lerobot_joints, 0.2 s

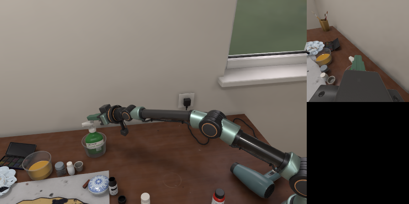R joints -4 70 37 8 0, 794 60 193, 90 7 -43, 7 -100 0, 0. Camera 104 546 769, 51 -68 -53, -80 -60 -1
{"j1.pos": -4.3, "j2.pos": 70.2, "j3.pos": 37.3, "j4.pos": 7.8, "j5.pos": 0.2, "grip.pos": 0}

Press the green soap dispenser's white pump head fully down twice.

{"j1.pos": -4.3, "j2.pos": 70.7, "j3.pos": 37.5, "j4.pos": 7.0, "j5.pos": 0.1, "grip.pos": 0}
